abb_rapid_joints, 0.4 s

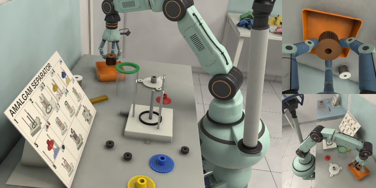R joints 30 27 70 6 73 -118, 489 -278 110, -1 0 -100, 6 100 0, 49, tips 0 -34 146, 27 15 146, -29 15 146. Torso joints 155. Base. Camera 312 1066 685, 0 -86 -51, -100 -5 7
MoveAbsJ [30.3,27.0,70.3,5.8,73.3,-117.8], vmax, fine, tool0;
g_MoveTo 49.1;
Set_thumb [0.0,-33.9,146.2];
Set_index [27.2,15.4,145.7];
Set_middle [-28.6,15.3,145.9];
Set_torso [155.0];
Set_base [0.0,0.0,0.0];

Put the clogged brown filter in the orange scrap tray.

MoveAbsJ [30.1,27.6,71.9,5.8,71.0,-117.8], vmax, fine, tool0;
g_MoveTo 34.3;
Set_thumb [0.0,-6.4,134.8];
Set_index [-2.4,-4.5,128.0];
Set_middle [1.4,-5.3,128.9];
